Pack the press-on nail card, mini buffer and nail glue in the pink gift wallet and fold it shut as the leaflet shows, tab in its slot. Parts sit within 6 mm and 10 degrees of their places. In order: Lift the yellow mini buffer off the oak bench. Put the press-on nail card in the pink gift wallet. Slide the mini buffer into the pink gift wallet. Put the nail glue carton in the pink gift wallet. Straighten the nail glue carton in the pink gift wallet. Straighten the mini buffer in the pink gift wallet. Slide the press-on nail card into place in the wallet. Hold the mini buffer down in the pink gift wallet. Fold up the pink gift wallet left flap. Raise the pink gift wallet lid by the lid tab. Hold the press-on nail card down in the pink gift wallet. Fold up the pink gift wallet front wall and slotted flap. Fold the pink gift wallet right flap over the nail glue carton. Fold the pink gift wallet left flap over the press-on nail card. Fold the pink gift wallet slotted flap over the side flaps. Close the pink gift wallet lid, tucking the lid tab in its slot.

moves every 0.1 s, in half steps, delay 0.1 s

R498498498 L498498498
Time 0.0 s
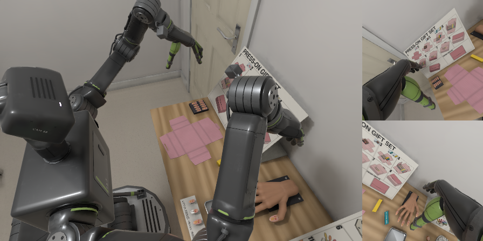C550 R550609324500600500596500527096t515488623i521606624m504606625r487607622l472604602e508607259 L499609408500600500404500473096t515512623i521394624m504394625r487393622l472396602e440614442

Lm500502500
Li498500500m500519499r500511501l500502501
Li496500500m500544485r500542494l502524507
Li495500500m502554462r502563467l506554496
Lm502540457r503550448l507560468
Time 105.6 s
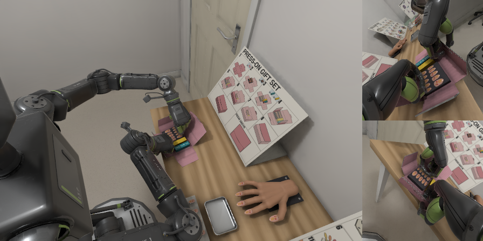C550 R476686363504600504578494562000t518538605i519552607m507545565r490541557l478541551e495655282 L492684386506599490455511589000t517459605i519449607m507455563r490457556l478458551e408643424

R504472499502498498500
R511474505495498507500
R517474510492500513500t502519489i505481484m500499499r499501499
R522478513488500518500
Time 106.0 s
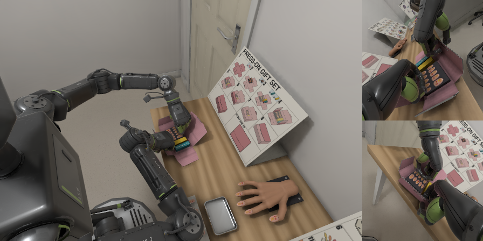C550 R478681364504600503578495562000t518538605i519552607m507546563r490542556l478542551e496653283 L492684386506599490455511589000t517459605i519449607m507455563r490457556l478458551e409643424

R524484513485498520500e508470515
R526488513485498522500e514458514
R522490511488500518500e512464513
R513490506493500509500e505480509
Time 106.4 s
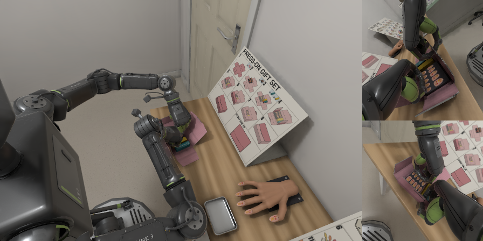C550 R482679366488599491577514562000t518537606i519551607m506546564r489543556l478542551e498647286 L493684386506599490455511589000t517459605i519449607m507455563r490457556l478458551e409643424

R505490503498500502500e503492504
Re500496502
R502494502 L495528497
R502494502500500500500
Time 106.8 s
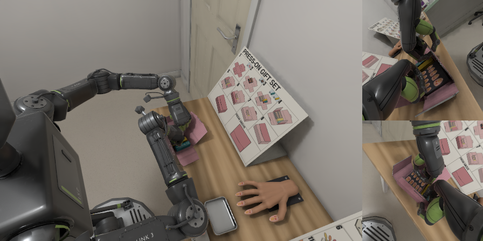C550 R483679366486598489577518561000t518537606i519551607m506546564r489543556l478542551e499645286 L493684386506599490455511589000t517459605i519449607m507455563r490457556l478458551e409643424

hold
Ri505482482
R494496499505500495500t501510495i502490492
R483494494511500488500t500501500i500499500m500500501
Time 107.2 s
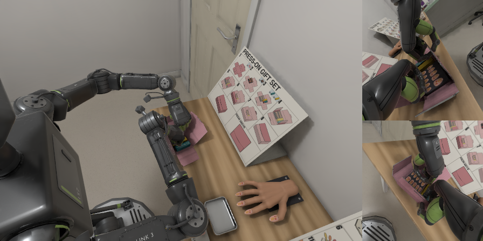C550 R482679366487599490577517561000t518537606i519551608m506546564r489543556l478542551e499645286 L493684386506599490455511589000t517459605i519449607m507455563r490457556l478458551e409643424

R477488491514498484500t500498500i500502500m500500501
R474484487515498480500t500496499i499505500m500500499
R480474485514492482500t500491499i498514500m500500502r500499502l500499501
R490458483510480486500t499484499i498518500m500498504r501497503l501498505
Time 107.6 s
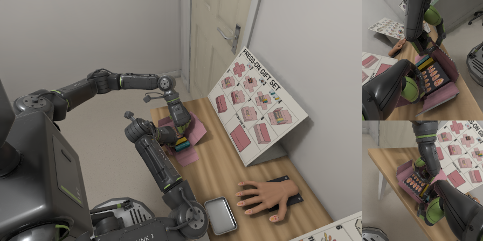C550 R478676364499600500577501563002t518533607i519554607m506546564r489543556l478542551e499646285 L492684386506599490455511589000t517459605i519449607m507455563r490457556l478458551e408643424

R506456485506466485500t498489500m500496505r500499505l500499504
R522472485501454478500t499496500i499506500m500499507r500499503l501498504
R530488482498448474500t500502500m500500506r500500502l501499504e530468439
R533498479496446472500r500500502l501499504e527468434
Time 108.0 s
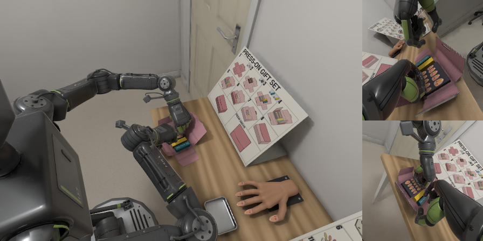C550 R481669361513599505555489583020t517522607i517570608m507543571r490541561l478539556e503641278 L492684386506599490455511589000t517459605i519449607m507455563r490457556l478458551e408643424

R533502479494446473500r500500502
R534504481494446473500r500500502
R536504481496446470500r500500502
R536506481496446470500r500500502l500500501
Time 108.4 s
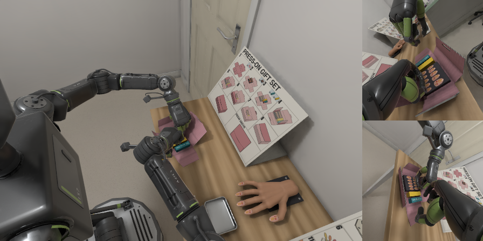C550 R488669357531594511514484598018t517524606i517570608m506543574r490541563l479539559e509635264 L492684386506599490455511589000t517459605i519449607m507455563r490457556l478458551e408643424

R536506481496446472500r500500502
R535508479496446472500
R533514479496448472500e503464445
R531526478495454476500
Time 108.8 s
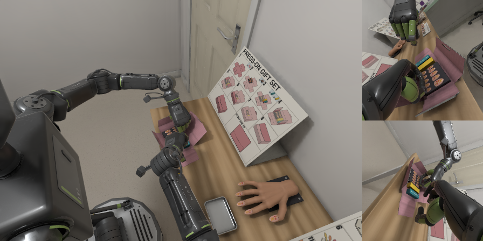C550 R497670354545586524471489595018t517524606i517570608m506543574r490541565l479539560e510629250 L492684386506599490455511589000t517459605i519449607m507455563r490457556l478458551e408643424

R526540480496468484500
R516552486499486492500
R509546491500496498500
R505524495
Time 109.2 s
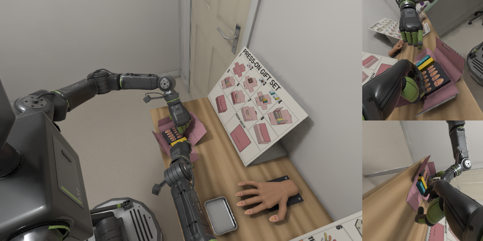C550 R501680350548582531452495588018t517524606i517570608m506543574r490541566l479539560e510627243 L492684386506599490455511589000t517459605i519449607m507455563r490457556l478458551e408643424

hold
R502500500
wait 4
R502500502
hold
hold
hold
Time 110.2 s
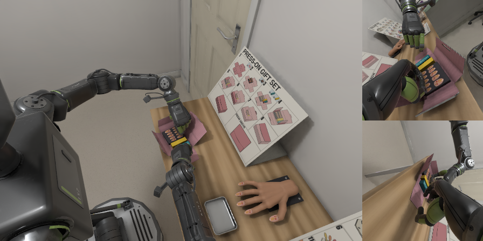C550 R502681350548582531452495588018t517524606i517570608m506543574r490541566l479539560e509629242 L492684386506599490455511589000t517459605i519449607m507455563r490457556l478458551e408643424

R504520499500496500500
R506536501500494500500
R505530503
R499516508
